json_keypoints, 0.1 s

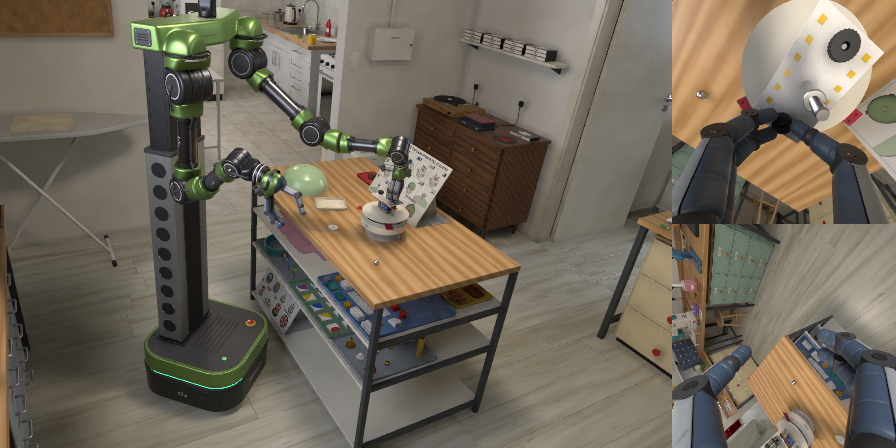R 505 -361 325, 62 -12 -78, -78 -1 -62, 72, tips 0 -45 145, 12 44 147, -12 44 147. L 737 235 184, -2 -8 -100, 16 98 -8, 13, tips 0 15 144, 12 -16 146, -12 -14 145. Base. Camera 1009 -1755 1093, -22 86 -47, 95 29 9
{"right": {"points": [431.0, -346.6, 418.3, 541.3, -360.6, 353.7, 469.1, -361.2, 296.4], "thumb": [0.0, -45.0, 145.1], "index": [11.5, 44.1, 146.6], "middle": [-11.5, 44.4, 146.8]}, "left": {"points": [739.3, 245.0, 304.0, 739.8, 251.5, 183.1, 734.5, 219.3, 185.8], "thumb": [0.0, 15.0, 144.1], "index": [11.5, -15.7, 145.6], "middle": [-11.5, -14.1, 145.0]}, "base": [0.0, 0.0, 0.000]}

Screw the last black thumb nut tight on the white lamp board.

{"right": {"points": [430.6, -347.0, 418.2, 541.1, -361.0, 353.9, 468.6, -361.5, 296.2], "thumb": [0.0, -45.0, 145.2], "index": [11.5, 44.2, 146.5], "middle": [-11.5, 44.8, 146.8]}, "left": {"points": [743.3, 240.9, 305.0, 744.1, 242.1, 184.6, 729.3, 228.6, 186.1], "thumb": [0.0, -4.5, 135.1], "index": [11.5, -0.6, 139.9], "middle": [-11.5, -1.7, 140.0]}, "base": [0.1, 0.0, 0.000]}
